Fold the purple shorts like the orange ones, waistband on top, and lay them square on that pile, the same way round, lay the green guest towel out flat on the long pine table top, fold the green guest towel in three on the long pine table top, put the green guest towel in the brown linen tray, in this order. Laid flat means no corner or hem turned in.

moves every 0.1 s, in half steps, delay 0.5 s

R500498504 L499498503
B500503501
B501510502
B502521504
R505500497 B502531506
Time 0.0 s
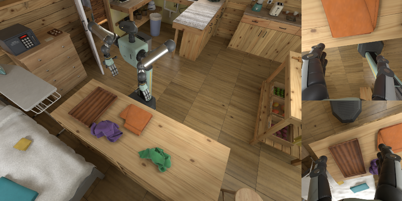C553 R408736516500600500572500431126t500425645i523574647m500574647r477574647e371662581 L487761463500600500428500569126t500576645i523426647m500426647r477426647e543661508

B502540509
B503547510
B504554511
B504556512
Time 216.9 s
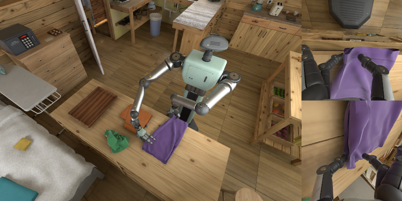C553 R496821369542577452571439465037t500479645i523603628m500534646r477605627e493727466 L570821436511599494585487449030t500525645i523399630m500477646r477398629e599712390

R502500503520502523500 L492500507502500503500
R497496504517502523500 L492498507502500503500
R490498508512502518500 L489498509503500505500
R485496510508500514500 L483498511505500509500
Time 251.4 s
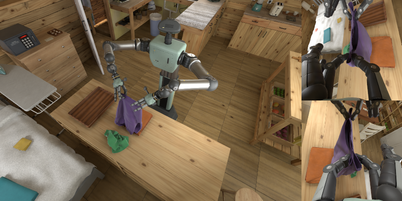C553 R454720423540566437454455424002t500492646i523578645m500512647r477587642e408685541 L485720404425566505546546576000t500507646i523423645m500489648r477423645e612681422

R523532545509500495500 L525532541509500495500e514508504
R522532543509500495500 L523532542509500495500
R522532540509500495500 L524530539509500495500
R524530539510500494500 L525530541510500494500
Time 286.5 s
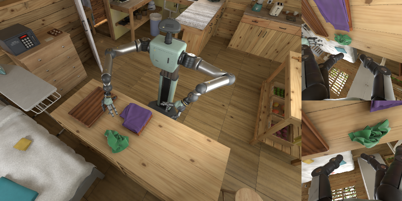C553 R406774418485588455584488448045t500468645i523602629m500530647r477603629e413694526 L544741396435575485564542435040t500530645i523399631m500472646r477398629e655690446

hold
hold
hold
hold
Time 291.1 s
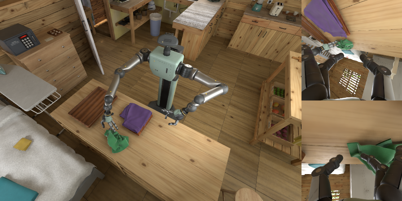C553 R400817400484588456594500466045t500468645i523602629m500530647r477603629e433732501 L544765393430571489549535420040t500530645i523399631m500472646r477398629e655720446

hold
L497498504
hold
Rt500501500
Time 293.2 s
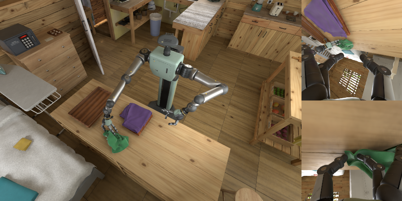C553 R399825397485588456594499467021t500482645i523602629m500520647r477603629e447741493 L544765393430571489549535420040t500530645i523399631m500472646r477398629e655720446

Rt500505500m500495500
Rt500506500m500495500
Rt500506500m500494500
Rt500507499m500498499
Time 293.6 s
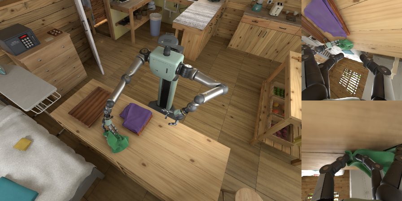C553 R399825397485588456594499467012t500486645i523602629m500516647r477603629e447741493 L544765393430571489549535420040t500530645i523399631m500472646r477398629e655720446

Rt500508496i500499501m500489495
Rt500517491i500496503m500476488r500497503
Rt500523486i500494505m500465480r500493506
Rt500523487i500494505m500464480r500492506
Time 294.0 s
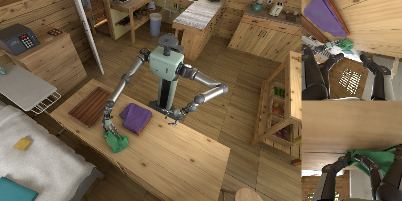C553 R399825397485588456594499467006t500490646i523602629m500513647r477603629e447741493 L544765393430571489549535420040t500530645i523399631m500472646r477398629e655720446

Ri500494505r500493506
Ri500494505r500494505
Ri500493505r500493505
Ri500493504
Ri500493504
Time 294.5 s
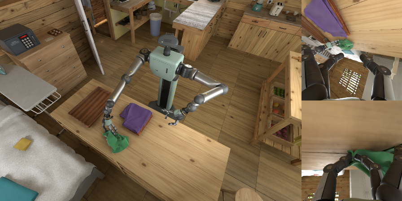C553 R399825397485588456594499467002t500493645i523599632m500512647r477601631e447741493 L544765393430571489549535420040t500530645i523399631m500472646r477398629e655720446

Ri500493504
Ri500493504
Ri500493504
R500502509501500502500i500494503r500501499
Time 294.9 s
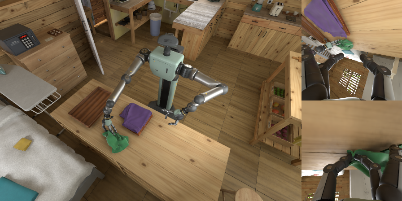C553 R399825397485588456594499467001t500493645i523592637m500512646r477594636e447741493 L544765393430571489549535420040t500530645i523399631m500472646r477398629e655720446

R500502509
Ri500495502
hold
Ri500495502
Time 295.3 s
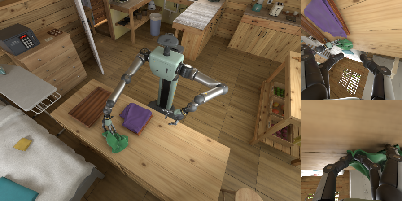C553 R399825397485588456594499467001t500493645i523585642m500512646r477588641e447741493 L544765393430571489549535420040t500530645i523399631m500472646r477398629e655720446

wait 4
Rr500502499
hold
R499498507
R501486506499500503500e498496501
R505470504
R509448504497502502500t500519490m500470485
R513432502495504503500t500513494i500498501m500479491r500499501
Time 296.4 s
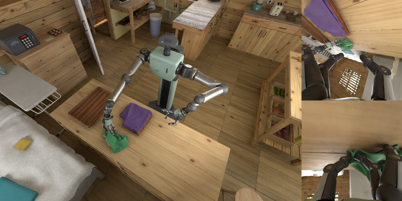C553 R399825397486588456594499467001t500493645i523582643m500512647r477588641e447741493 L544765393430571489549535420040t500530645i523399631m500472646r477398629e655720446

R512426500493502504500t500511495m500482493
R515430498494502501500i500499501
R512432498496502500500
R510436497496502500500
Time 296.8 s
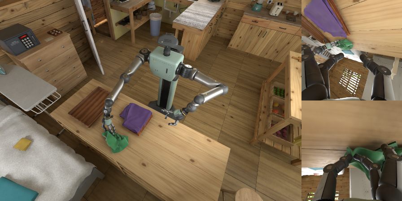C553 R400821396485588455594500467001t500493645i523578645m500512647r477589640e445739494 L543765393430571489549535420040t500530645i523399631m500472646r477398629e655720446

R508450498496502500500
R504464500
R503480501498500501500i500501500
hold
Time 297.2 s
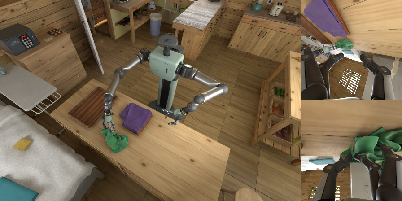C553 R402805395482586452594500465002t500493646i523577645m500512647r477588641e432731502 L544765393430571489548535420040t500530645i523399631m500472646r477398629e655720446

hold
Ri500500499
Ri500501499
R500498504i500500499
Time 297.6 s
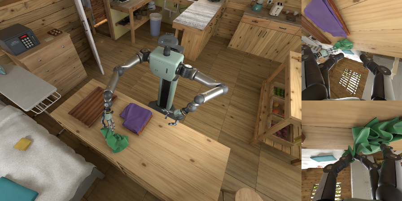C553 R403796394481584450593500464002t500493646i523577646m500512647r477588641e430726504 L544765393430571489549535420040t500530645i523399631m500472646r477398629e655720446

R502484503497500499500
R504466500496500500500
R507446496494502501500
R510430492492502502500
R511420491489502501500
R513420495489502501500
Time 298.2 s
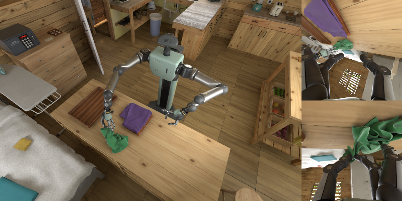C553 R404796394481584449593500464002t500493646i523578645m500512647r477588641e430725504 L544765393430571489549535420040t500530645i523399631m500472646r477398629e655720446

R512422498489502501500
R512422498489502501500
R511422496489502501500
R511422496490502503500e505464502
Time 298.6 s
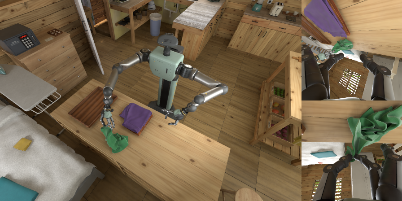C553 R405783392479581445593499463001t500493646i523578645m500512647r477588641e428721506 L544765393430571489549535420040t500530645i523399631m500472646r477398629e655720446

R512422498490502503500
R511420499489502501500
R507420501489502501500
R506422499491502500500
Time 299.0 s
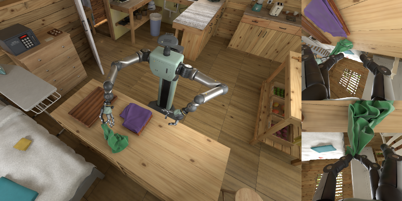C553 R408766390477576439592497462001t500493646i523578645m500512647r477588641e426715509 L544765393430571489549535420040t500530645i523399631m500472646r477398629e655720446

R508420498491502500500
R511422499489502501500t500513494m500480491
R510424501490502503500t500515492m500477489
R510424501489502501500t500517491m500474487
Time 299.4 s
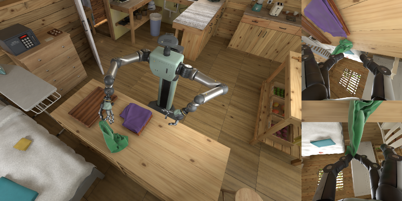C553 R411749389475571434592496461001t500493646i523578645m500512647r477588641e426708510 L544765393430571489549535420040t500530645i523399631m500472646r477398629e655720446

R509422500489502501500t500519490m500471485
R509422500489502501500t500521488m500468482
R509420500487500501500t500523487m500466480
R508420502487500501500
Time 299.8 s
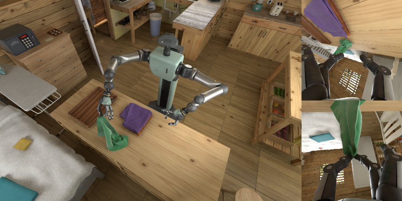C553 R412733388474566430591494460001t500493646i523578645m500512647r477588641e428701511 L544765393430571489549535420040t500530645i523399631m500472646r477398629e655720446

R506420503487500501500e514468504
R508420502488500500500
R510418501488500500500
R513420502487498501500
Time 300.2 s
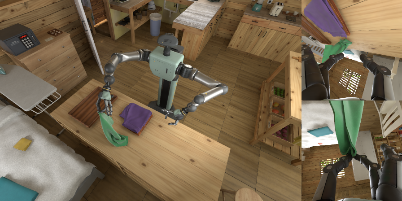C553 R414716387472560425591492459001t500493646i523578645m500511647r477588641e430695511 L544765393430571489549535420040t500530645i523399631m500472646r477398629e655720446

R511422503487498501500
R508420507487500501500
R511418508488500500500
R513418507488500500500
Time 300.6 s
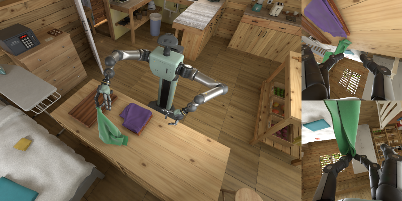C553 R416699386472553420591488460000t500493646i523578645m500511647r477588641e432689513 L544765393430571489549535420040t500530645i523399631m500472646r477398629e655720446

R513420507487500501500
R509422509487500501500
R508422510487500501500
R508422510488500500500
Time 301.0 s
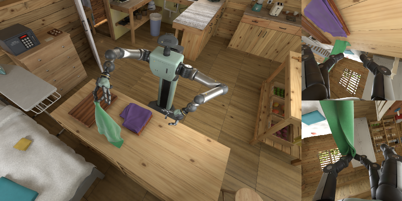C553 R419681386472545415591485462000t500493645i523578645m500511647r477588641e435683514 L544765393430571489549535420040t500530645i523399631m500472646r477398629e655720446

R507436508491500500500
R506454506492500502500
R501474506
hold
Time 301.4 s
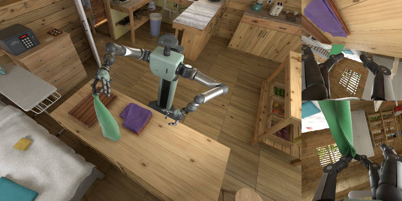C553 R421664387473537411592482464000t500493645i523578645m500511647r477588641e440677514 L544765393430571489549535420040t500530645i523399631m500472646r477398629e655720446

hold
hold
R501498506499500498500
hold
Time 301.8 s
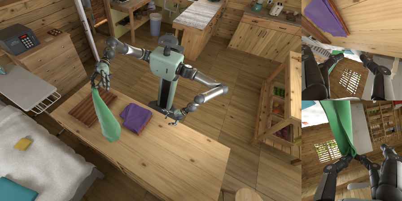C553 R423652387472531409592480465000t500493645i523578645m500511647r477588641e446672513 L544765393430571489549535420040t500530645i523399631m500472646r477398629e655720446

hold
hold
hold
hold
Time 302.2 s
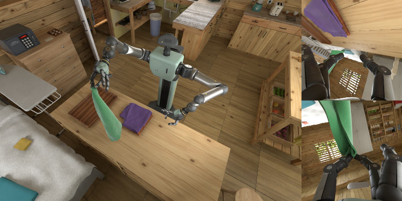C553 R422652387472531409592480465000t500493645i523578645m500511647r477588641e446672513 L543765393430571489549535420040t500530645i523399631m500472646r477398629e655720446

hold
hold
hold
hold
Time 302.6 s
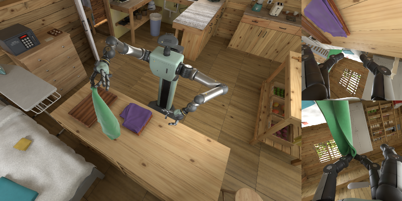C553 R423652387473531409592480465000t500493645i523578645m500511647r477588641e446672514 L544765393430571489549535420040t500530645i523399631m500472646r477398629e655720446

hold
hold
hold
hold
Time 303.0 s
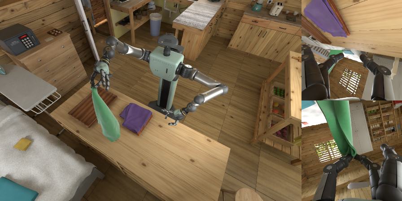C553 R423652387473531409592480465000t500493645i523578645m500511647r477588641e446672514 L544765393430571489549535420040t500530645i523399631m500472646r477398629e655720446

hold
hold
B501505500
B501512500
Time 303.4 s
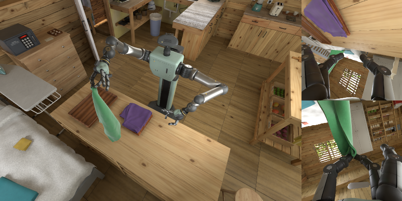C553 R423652387473531409592480465000t500493645i523578645m500511647r477588641e446672514 L544765393430571489549535420040t500530645i523399631m500472646r477398629e655720446

B502520500
B503528501
B504535501
B505542502
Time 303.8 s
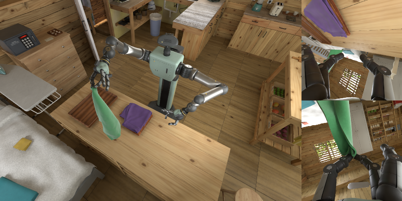C553 R423652387473531409592480465000t500493645i523578645m500511647r477588641e446672514 L544765393430571489549535420040t500530645i523399631m500472646r477398629e655720446

B505547502
B506552501
B506556501
R500498504 B507560502
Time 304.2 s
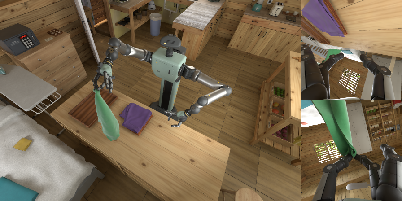C553 R430652382473531409592479466000t500493645i523578645m500511647r477588641e452672509 L551764388430571488549535420040t500530645i523399631m500472646r477398629e661720441

B507563502
B507564502
B507565502
B508566502
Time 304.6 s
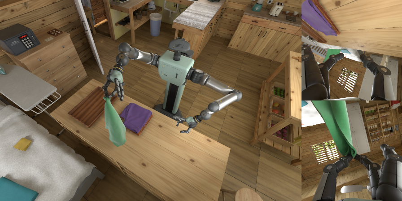C553 R448652368473531409592480466000t500493645i523578645m500511647r477588641e469672496 L569765374430571488549535420040t500530645i523399631m500472646r477398629e678720429

B508564501
B507562502
B507560502
B506556502
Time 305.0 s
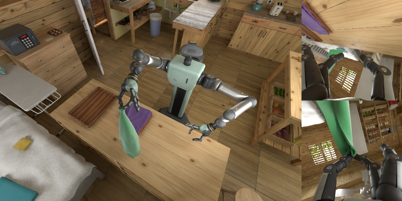C553 R471652350474531409592480467000t500493645i523578645m500511647r477588641e490672479 L592765357430571488550535421040t500530645i523399631m500472646r477398629e700720414

B506551502
B505547501
B505541501
B504533501
